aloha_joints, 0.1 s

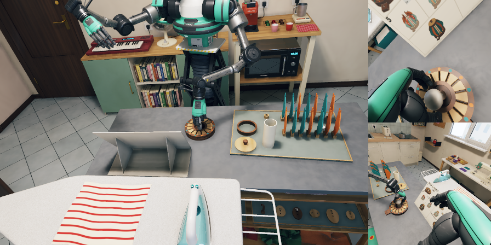R joints 81 26 -20 54 81 -113 -18, 533 -213 1339, -34 26 -90, 59 81 1, 96, tips 15 -12 123, 21 106 124, 4 106 125, -13 107 122, -28 104 102. L joints 30 36 -47 92 33 -79 51, 450 181 876, -36 -8 -93, -91 -20 37, 57, tips 15 -10 124, 24 -83 125, 7 -83 125, -10 -40 66, -21 -39 59. Torso joints 406. Base. Camera 1414 710 1764, -65 -42 -63, -45 88 -13
[0.516, 0.631, -0.822, 1.609, 0.581, -1.378, 0.899, 0.59, 0.015, -0.010, 0.124, 0.024, -0.083, 0.125, 0.007, -0.083, 0.125, -0.010, -0.040, 0.066, -0.021, -0.039, 0.059, 1.418, 0.451, -0.358, 0.942, 1.421, -1.979, -0.319, 1.00, 0.015, -0.012, 0.123, 0.021, 0.106, 0.124, 0.004, 0.106, 0.125, -0.013, 0.107, 0.122, -0.028, 0.104, 0.102, 0.406, 0.000, 0.000, 0.000]

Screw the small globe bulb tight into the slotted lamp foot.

[0.465, 0.558, -0.750, 1.611, 0.446, -1.539, 1.361, 0.59, 0.015, -0.011, 0.124, 0.024, -0.083, 0.125, 0.007, -0.083, 0.125, -0.010, -0.040, 0.066, -0.021, -0.039, 0.059, 1.418, 0.451, -0.358, 0.942, 1.421, -1.979, -0.319, 1.00, 0.015, -0.012, 0.123, 0.021, 0.106, 0.124, 0.004, 0.106, 0.125, -0.013, 0.107, 0.122, -0.028, 0.104, 0.102, 0.407, 0.000, 0.000, 0.000]
